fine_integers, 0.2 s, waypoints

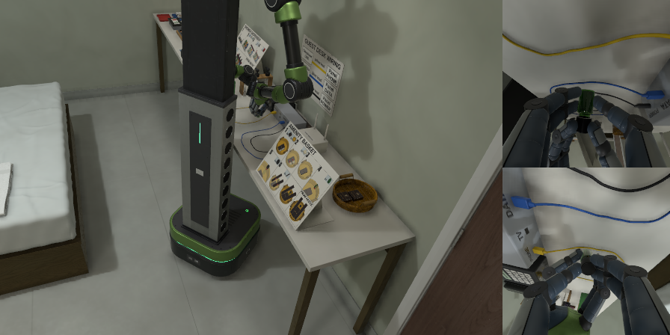R 276 -85 113, 33 25 -91, -88 43 -21, 10, tips 0 -13 144, 12 14 146, -12 13 146. L 290 -74 80, -44 -34 -83, 60 -80 1, 14, tips 0 16 144, 12 -15 146, -12 -14 146. Base. Camera -1458 -892 1208, 71 34 -62, 48 -87 8
27554,-8506,11259,-14864,22712,327,972,0,-1345,14446,1151,1403,14608,-1152,1270,14621,28999,-7363,7985,26899,8892,-8135,1379,0,1643,14377,1151,-1466,14593,-1152,-1427,14630,0,0,0

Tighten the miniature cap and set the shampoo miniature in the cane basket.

27571,-8556,11068,-6652,26618,2097,0,0,507,13563,1152,-405,13802,-1151,-81,14071,29017,-7317,8029,26857,8890,-8155,0,0,-1452,12615,1151,1153,13366,-1152,1117,13311,0,-11,2
